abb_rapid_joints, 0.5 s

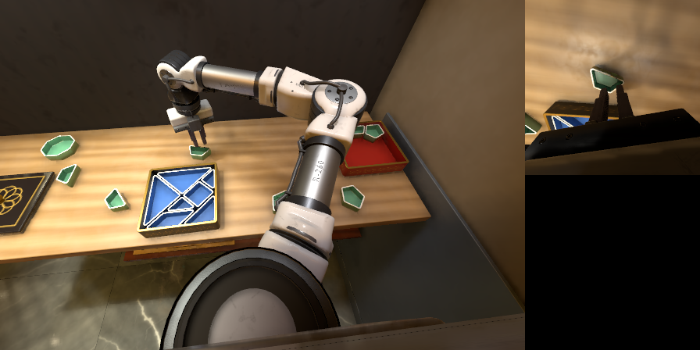R joints 35 98 -90 99 -82 89 45, 738 136 69, -1 0 -100, 34 -94 0, 15. Torso joints 606. Base. Head -6 54. Camera 243 -7 548, 59 -6 -81, -10 -99 0
MoveAbsJ [34.6,97.8,-90.0,99.3,-82.0,89.0,45.0], vmax, fine, tool0;
g_MoveTo 15.4;
Set_torso [605.5];
Set_base [0.0,0.0,0.0];
Set_head [-6.0,54.0];

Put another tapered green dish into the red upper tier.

MoveAbsJ [28.9,97.4,-91.9,96.8,-82.9,87.5,55.2], vmax, fine, tool0;
